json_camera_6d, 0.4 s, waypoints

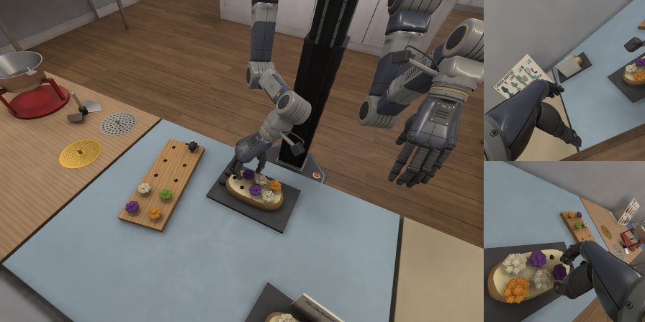R 21 33 727, -2 63 78, -95 22 -21, 46, tips 15 16 124, 24 77 126, 6 77 125, -10 40 65, -22 39 58. L 344 -6 521, -2 63 78, 45 -69 57, 96, tips 15 12 123, 21 -106 124, 4 -106 125, -13 -107 122, -28 -104 102. Base. Camera 663, 2 -63 -78
{"right": {"position": [0.021, 0.033, 0.727], "rotation": [0.302, 0.745, -0.595, -0.953, 0.222, -0.205], "gripper": 0.046, "thumb": [0.015, 0.016, 0.124], "index": [0.024, 0.077, 0.126], "middle": [0.006, 0.077, 0.125], "ring": [-0.010, 0.040, 0.065], "little": [-0.022, 0.039, 0.058]}, "left": {"position": [0.344, -0.006, 0.521], "rotation": [-0.891, -0.365, 0.269, 0.453, -0.689, 0.566], "gripper": 0.096, "thumb": [0.015, 0.012, 0.123], "index": [0.021, -0.106, 0.124], "middle": [0.004, -0.106, 0.125], "ring": [-0.013, -0.107, 0.122], "little": [-0.028, -0.104, 0.102]}, "base": [0.000, 0.000, 0.000]}

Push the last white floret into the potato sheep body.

{"right": {"position": [-0.029, 0.014, 0.690], "rotation": [0.332, 0.738, -0.587, -0.943, 0.245, -0.225], "gripper": 0.046, "thumb": [0.015, 0.017, 0.124], "index": [0.024, 0.077, 0.126], "middle": [0.006, 0.077, 0.125], "ring": [-0.010, 0.040, 0.065], "little": [-0.022, 0.039, 0.060]}, "left": {"position": [0.344, -0.006, 0.521], "rotation": [-0.891, -0.365, 0.269, 0.453, -0.688, 0.567], "gripper": 0.096, "thumb": [0.015, 0.012, 0.123], "index": [0.021, -0.106, 0.124], "middle": [0.004, -0.106, 0.125], "ring": [-0.013, -0.107, 0.122], "little": [-0.028, -0.104, 0.102]}, "base": [0.000, 0.000, 0.000]}
